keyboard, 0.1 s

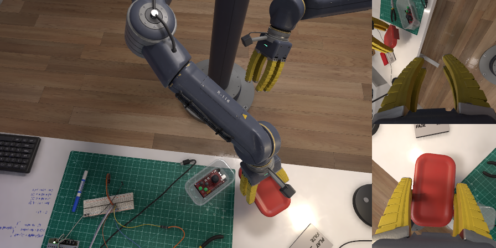R 215 766 118, 29 92 -28, -86 12 -49, 93. L 212 706 432, -24 82 -53, -36 43 83, 41. Camera 882, -2 92 39, 100 2 0

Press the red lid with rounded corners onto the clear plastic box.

R> a7 r2 w1 e4 x12 L> x1
